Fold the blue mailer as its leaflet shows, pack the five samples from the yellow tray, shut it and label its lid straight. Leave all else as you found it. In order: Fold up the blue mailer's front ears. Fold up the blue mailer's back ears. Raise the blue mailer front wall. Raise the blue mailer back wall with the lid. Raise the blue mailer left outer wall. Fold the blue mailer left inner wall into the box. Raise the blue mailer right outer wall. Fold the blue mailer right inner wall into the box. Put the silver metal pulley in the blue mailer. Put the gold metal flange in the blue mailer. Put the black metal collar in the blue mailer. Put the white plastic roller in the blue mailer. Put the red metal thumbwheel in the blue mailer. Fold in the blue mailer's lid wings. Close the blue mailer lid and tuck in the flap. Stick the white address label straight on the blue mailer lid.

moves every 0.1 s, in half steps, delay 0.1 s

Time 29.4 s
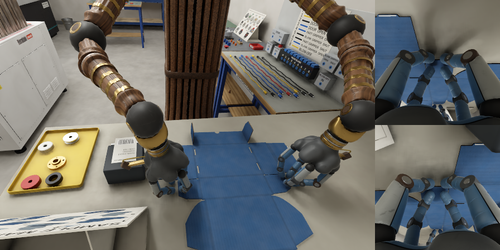C540 R501631330526597503560481577024t500479678i522500678m500522679r478500679e421546411 L599631340474597497575518437024t500521678i522500678m500478679r478500679e651531437

Lt500502501
Ri501499501 Li501500501
R503504503t500497502 L494502502t500503502
R508504503 L490502502
R514506503 L483504500t500503502
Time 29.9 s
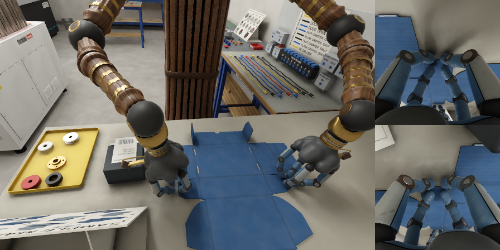C540 R501631330525597502561482577023t500480678i522500679m500522679r478500679e421545411 L599631340475597497576518437024t500521678i522500679m500478679r478500679e651532436

R518506502t500496502 L480500499t500503502
R520506501 L483480500500498504500e496492491
R520502501i502500501 L485458501500498506500
R520482503500498496500t500496502 L479446501500500506500
